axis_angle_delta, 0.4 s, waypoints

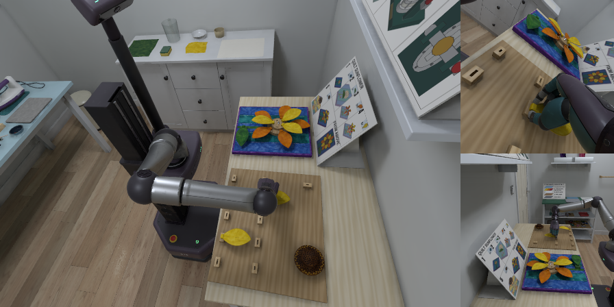R 477 -160 39, 0 4 -100, 2 100 4, 6, tips 15 30 124, 16 60 126, 7 43 74, -10 40 66, -21 39 59. Base. Camera 514 -606 883, -18 60 -78, 98 16 -11

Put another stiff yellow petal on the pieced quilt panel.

position: 0.1 0.0 1.6; rotation: -0.05 -0.15 -0.99 0.5; gripper: 0.0; thumb: 0.1 1.8 -0.5; index: 0.2 -1.3 -0.5; middle: 0.0 0.0 -0.3; ring: 0.0 0.0 -0.3; little: 0.1 0.0 -0.3
base: 0.0 0.0 0.0
